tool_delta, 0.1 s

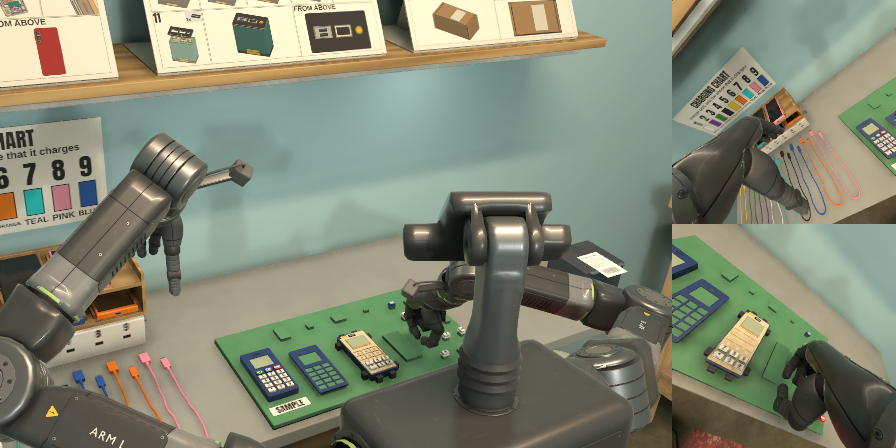R 209 812 1110, 5 100 -9, -43 10 90, 1, tips 18 35 106, 18 59 108, 7 43 74, -10 40 66, -21 39 60. L -214 561 915, 0 100 0, 49 0 -87, 96, tips 15 12 123, 21 -106 124, 4 -106 125, -13 -107 122, -28 -104 102. Base. Camera 864, 3 46 89, 100 -6 0

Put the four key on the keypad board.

R457495511491501499499t500500500i500500500m500500500r500500500l500499499 L500500500500500500500 B500500500
